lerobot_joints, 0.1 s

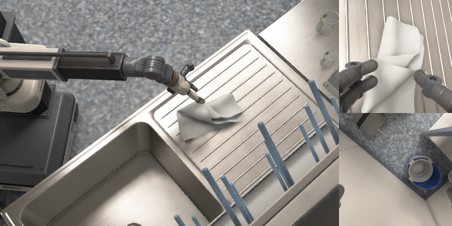R joints -18 109 225 0 -109 -72, 629 23 1023, 0 0 -100, 0 100 0, 126, tips 0 -75 146, 12 74 147, -12 74 147. L joints 85 104 202 -6 -67 138, 94 919 1011, -4 60 -80, 75 55 37, 45, tips 0 32 145, 12 -30 146, -12 -30 147. Torso joints 548. Camera 808 888 2418, -41 -4 -91, -9 100 0
{"right_j1.pos": -18.4, "right_j2.pos": 109.0, "right_j3.pos": 225.1, "right_j4.pos": 0.0, "right_j5.pos": -109.1, "right_j6.pos": -71.6, "right_grip.pos": 100, "right_thumb_x.pos": 0.0, "right_thumb_y.pos": -74.9, "right_thumb_z.pos": 145.6, "right_index_x.pos": 11.5, "right_index_y.pos": 73.6, "right_index_z.pos": 146.7, "right_middle_x.pos": -11.5, "right_middle_y.pos": 73.6, "right_middle_z.pos": 146.7, "left_j1.pos": 84.8, "left_j2.pos": 103.9, "left_j3.pos": 202.1, "left_j4.pos": -6.0, "left_j5.pos": -67.2, "left_j6.pos": 137.8, "left_grip.pos": 35, "left_thumb_x.pos": 0.0, "left_thumb_y.pos": 31.5, "left_thumb_z.pos": 145.4, "left_index_x.pos": 11.5, "left_index_y.pos": -29.9, "left_index_z.pos": 146.4, "left_middle_x.pos": -11.5, "left_middle_y.pos": -30.4, "left_middle_z.pos": 146.7, "t1.pos": 548.0}

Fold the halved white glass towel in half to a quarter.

{"right_j1.pos": -18.4, "right_j2.pos": 109.0, "right_j3.pos": 225.1, "right_j4.pos": 0.0, "right_j5.pos": -109.1, "right_j6.pos": -71.6, "right_grip.pos": 100, "right_thumb_x.pos": 0.0, "right_thumb_y.pos": -74.9, "right_thumb_z.pos": 145.6, "right_index_x.pos": 11.5, "right_index_y.pos": 73.6, "right_index_z.pos": 146.8, "right_middle_x.pos": -11.5, "right_middle_y.pos": 73.6, "right_middle_z.pos": 146.8, "left_j1.pos": 88.2, "left_j2.pos": 101.6, "left_j3.pos": 194.3, "left_j4.pos": 2.4, "left_j5.pos": -65.9, "left_j6.pos": 132.2, "left_grip.pos": 36, "left_thumb_x.pos": 0.0, "left_thumb_y.pos": 32.1, "left_thumb_z.pos": 145.4, "left_index_x.pos": 11.5, "left_index_y.pos": -30.1, "left_index_z.pos": 146.3, "left_middle_x.pos": -11.5, "left_middle_y.pos": -30.6, "left_middle_z.pos": 146.7, "t1.pos": 548.0}
